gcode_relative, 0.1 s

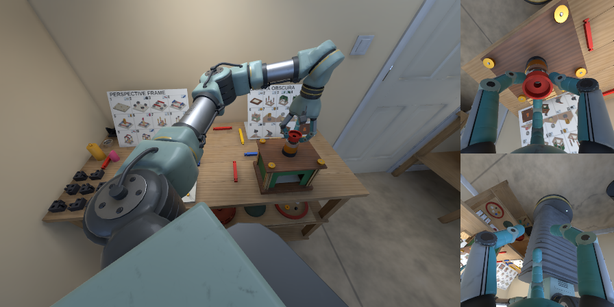R 336 -428 322, 0 29 -96, -100 0 0, 49, tips 0 -33 147, 28 16 147, -28 16 146. L 549 252 254, 0 0 -100, -82 57 0, 43, tips 0 30 146, 25 -15 146, -26 -14 146. Base. Head 50 45. Camera 77 61 606, 45 54 -71, 77 -64 0

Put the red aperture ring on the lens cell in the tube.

T1 G91 G1 X0.0 Y0.0 Z0.0 A0.0 B0.0 C0.0 S49.4
T2 G91 G1 X-0.1 Y-0.3 Z-1.6 A0.0 B0.0 C0.0 S28.4
